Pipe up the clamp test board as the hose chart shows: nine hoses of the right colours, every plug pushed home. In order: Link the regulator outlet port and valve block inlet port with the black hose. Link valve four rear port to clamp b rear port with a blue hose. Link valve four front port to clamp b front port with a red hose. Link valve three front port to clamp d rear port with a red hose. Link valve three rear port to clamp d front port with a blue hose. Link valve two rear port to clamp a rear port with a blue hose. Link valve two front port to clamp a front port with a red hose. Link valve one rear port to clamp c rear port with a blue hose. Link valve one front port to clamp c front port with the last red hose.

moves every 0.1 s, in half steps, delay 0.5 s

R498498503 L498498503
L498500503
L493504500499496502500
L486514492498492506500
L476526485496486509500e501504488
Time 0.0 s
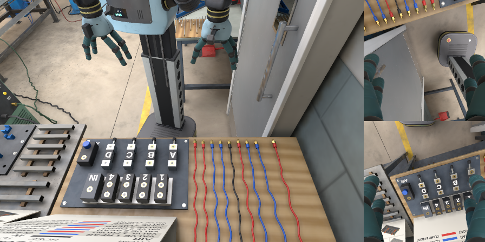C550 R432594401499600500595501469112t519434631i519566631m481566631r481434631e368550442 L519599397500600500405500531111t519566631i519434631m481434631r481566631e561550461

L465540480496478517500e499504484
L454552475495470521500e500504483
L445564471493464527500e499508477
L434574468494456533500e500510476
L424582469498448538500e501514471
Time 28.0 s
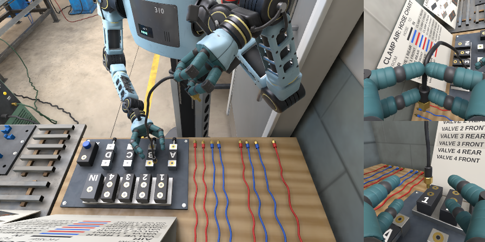C550 R464652348543504410410500457060t519461631i519538631m481538631r481462631e409641467 L493568328427551456481547586000t518508608i519493608m481489608r481512608e565608365

hold
hold
hold
hold
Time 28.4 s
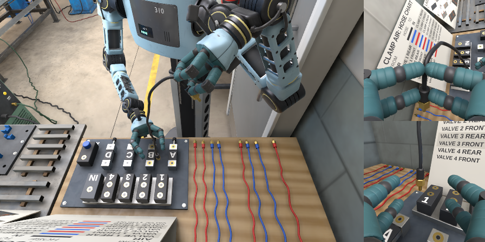C550 R464652348543504410410500457060t519461631i519538631m481538631r481462631e409641467 L493568328427551456481547586000t518508608i519493608m481489608r481512608e565608365

hold
hold
hold
hold
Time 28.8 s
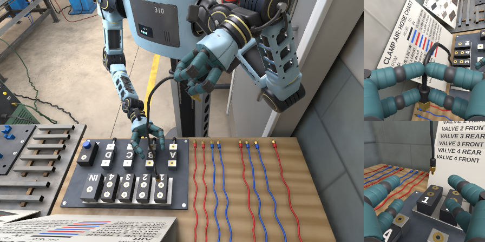C550 R464652348543504410410500457060t519461631i519538631m481538631r481462631e409641467 L493568328427551456481547586000t518508608i519493608m481489608r481512608e565608365

hold
hold
hold
hold
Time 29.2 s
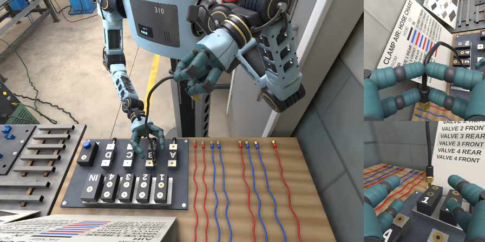C550 R464652348543504410410500457060t519461631i519538631m481538631r481462631e409641467 L493568328427551456481547586000t518508608i519493608m481489608r481512608e565608365

hold
hold
hold
hold
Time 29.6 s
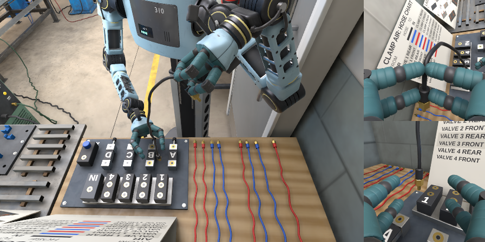C550 R464652348543504410410500457060t519461631i519538631m481538631r481462631e409641467 L493568328427551456481547586000t518508608i519493608m481489608r481512608e565608365

hold
hold
hold
hold
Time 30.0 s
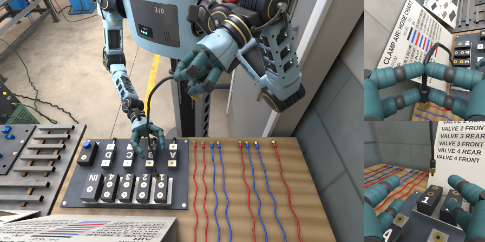C550 R464652348543504410410500457060t519461631i519538631m481538631r481462631e409641467 L493568328427551456481547586000t518508608i519493608m481489608r481512608e565608365

hold
hold
hold
hold
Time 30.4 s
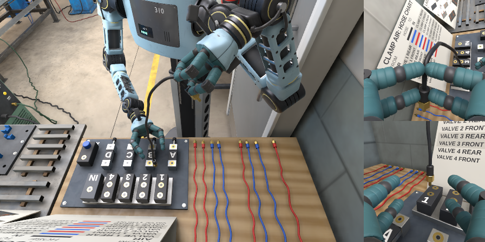C550 R464652348543504410410500457060t519461631i519538631m481538631r481462631e409641467 L493568328427551456481547586000t518508608i519493608m481489608r481512608e565608365

hold
hold
hold
hold
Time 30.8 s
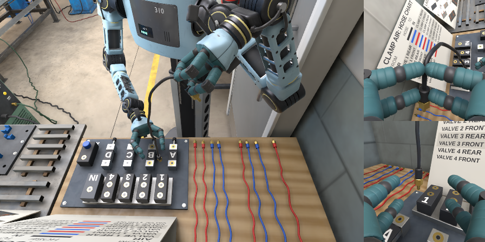C550 R464652348543504410410500457060t519461631i519538631m481538631r481462631e409641467 L493568328427551456481547586000t518508608i519493608m481489608r481512608e565608365

hold
hold
hold
hold
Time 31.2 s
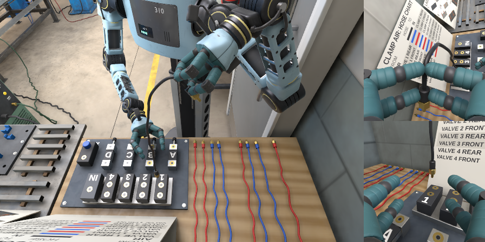C550 R464652348543504410410500457060t519461631i519538631m481538631r481462631e409641467 L493568328427551456481547586000t518508608i519493608m481489608r481512608e565608365

hold
hold
hold
hold
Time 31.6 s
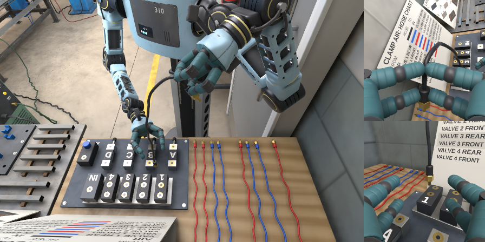C550 R464652348543504410410500457060t519461631i519538631m481538631r481462631e409641467 L493568328427551456481547586000t518508608i519493608m481489608r481512608e565608365

hold
hold
hold
hold
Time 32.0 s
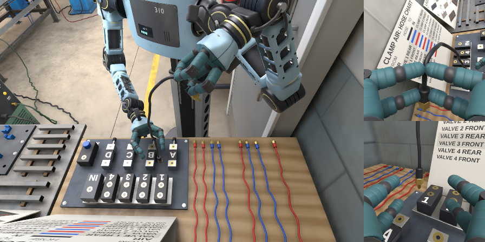C550 R464652348543504410410500457060t519461631i519538631m481538631r481462631e409641467 L493568328427551456481547586000t518508608i519493608m481489608r481512608e565608365

hold
hold
hold
hold
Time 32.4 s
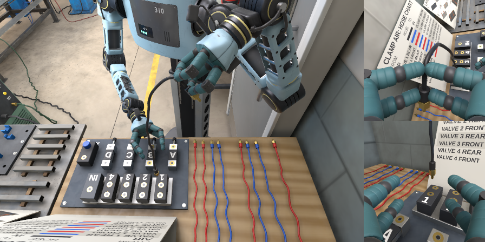C550 R464652348543504410410500457060t519461631i519538631m481538631r481462631e409641467 L493568328427551456481547586000t518508608i519493608m481489608r481512608e565608365

hold
hold
hold
hold
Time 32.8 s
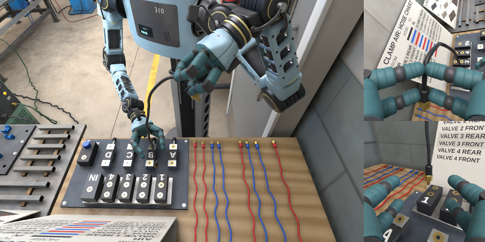C550 R464652348543504410410500457060t519461631i519538631m481538631r481462631e409641467 L493568328427551456481547586000t518508608i519493608m481489608r481512608e565608365

hold
hold
hold
hold
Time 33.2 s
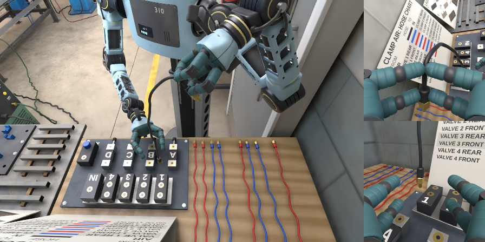C550 R464652348543504410410500457060t519461631i519538631m481538631r481462631e409641467 L493568328427551456481547586000t518508608i519493608m481489608r481512608e565608365

hold
hold
hold
hold
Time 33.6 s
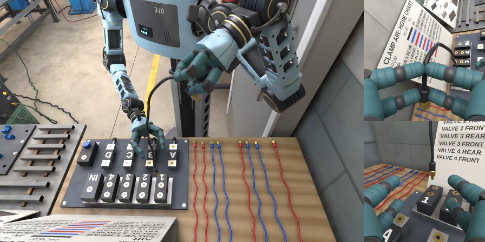C550 R464652348543504410410500457060t519461631i519538631m481538631r481462631e409641467 L493568328427551456481547586000t518508608i519493608m481489608r481512608e565608365

hold
hold
hold
hold
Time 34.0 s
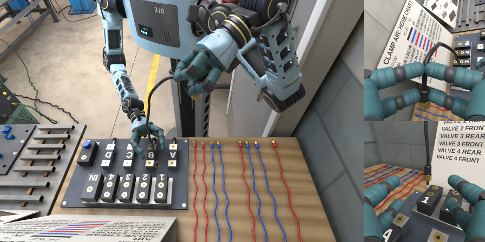C550 R464652348543504410410500457060t519461631i519538631m481538631r481462631e409641467 L493568328427551456481547586000t518508608i519493608m481489608r481512608e565608365

hold
hold
hold
hold
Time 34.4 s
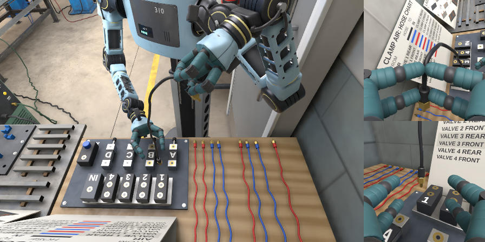C550 R464652348543504410410500457060t519461631i519538631m481538631r481462631e409641467 L493568328427551456481547586000t518508608i519493608m481489608r481512608e565608365

hold
hold
hold
hold
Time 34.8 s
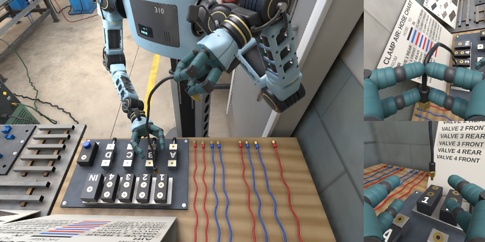C550 R464652348543504410410500457060t519461631i519538631m481538631r481462631e409641467 L493568328427551456481547586000t518508608i519493608m481489608r481512608e565608365

hold
hold
hold
hold
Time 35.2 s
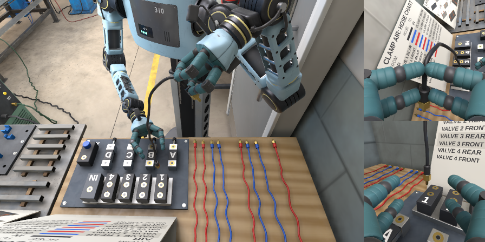C550 R464652348543504410410500457060t519461631i519538631m481538631r481462631e409641467 L493568328427551456481547586000t518508608i519493608m481489608r481512608e565608365

hold
hold
hold
hold
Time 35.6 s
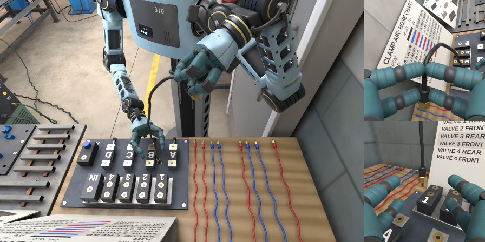C550 R464652348543504410410500457060t519461631i519538631m481538631r481462631e409641467 L493568328427551456481547586000t518508608i519493608m481489608r481512608e565608365

R503482482t500505500i500495500m500495500r500505500
R506466460
R514458439t500505500i500495500m500495500r500505500
R519464428i500496500m500496500r500504500
